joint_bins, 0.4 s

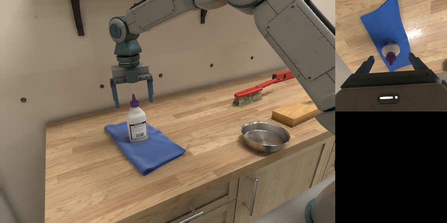R joints -12 39 21 73 -14 70 42, 612 243 157, -1 -1 -100, -17 -99 1, 100. Torso joints 556. Camera -39 426 442, 81 -38 -44, -44 -90 -5

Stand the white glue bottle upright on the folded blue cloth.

125 97 132 140 138 145 135 255 128
